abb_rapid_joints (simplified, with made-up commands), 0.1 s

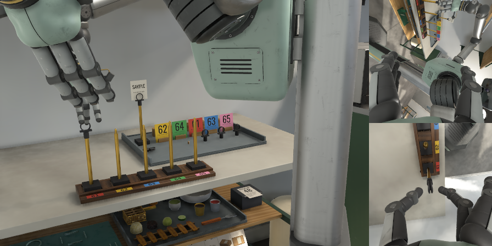R joints 107 24 -116 93 -69 17 27, 552 -121 247, -3 5 -100, -66 75 6, 32, tips 0 -25 145, 23 102 129, 0 24 146, -23 102 129. L joints 56 142 -62 129 -41 85 -132, 206 367 495, 11 -88 -47, 24 -44 87, 126, tips 0 76 145, 23 -74 147, 0 -74 147, -23 -74 147. Torso joints 897. Base. Camera -89 827 527, 32 -91 -27, -95 -32 -3
T_ROB_R: MoveAbsJ [107.2,24.4,-115.5,93.2,-68.9,17.3,26.9], v10, fine, tool0;
T_ROB_R: g_MoveTo 31.7;
T_ROB_R: Set_thumb [0.0,-25.3,144.9];
T_ROB_R: Set_index [23.0,102.2,129.2];
T_ROB_R: Set_middle [0.0,24.1,146.5];
T_ROB_R: Set_ring [-23.0,102.5,129.1];
T_ROB_L: MoveAbsJ [55.6,142.4,-61.5,129.2,-40.9,84.6,-132.4], v10, fine, tool0;
T_ROB_L: g_MoveTo 126.1;
T_ROB_L: Set_thumb [0.0,75.7,144.9];
T_ROB_L: Set_index [23.0,-74.0,146.6];
T_ROB_L: Set_middle [0.0,-74.0,146.6];
T_ROB_L: Set_ring [-23.0,-74.0,146.6];
Set_torso [897.4];
Set_base [0.0,0.0,0.0];

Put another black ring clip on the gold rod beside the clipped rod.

T_ROB_R: MoveAbsJ [109.7,27.4,-115.0,95.8,-71.0,18.5,25.8], v200, fine, tool0;
T_ROB_R: g_MoveTo 32.0;
T_ROB_R: Set_thumb [0.0,-25.1,144.8];
T_ROB_R: Set_index [23.0,102.3,129.1];
T_ROB_R: Set_middle [0.0,24.2,146.4];
T_ROB_R: Set_ring [-23.0,101.9,129.4];
T_ROB_L: MoveAbsJ [55.8,142.4,-61.5,129.3,-40.9,84.5,-132.1], v10, fine, tool0;
T_ROB_L: Set_index [23.0,-74.1,146.5];
T_ROB_L: Set_middle [0.0,-74.1,146.5];
T_ROB_L: Set_ring [-23.0,-74.1,146.5];
Set_base [0.0,-0.1,0.0];
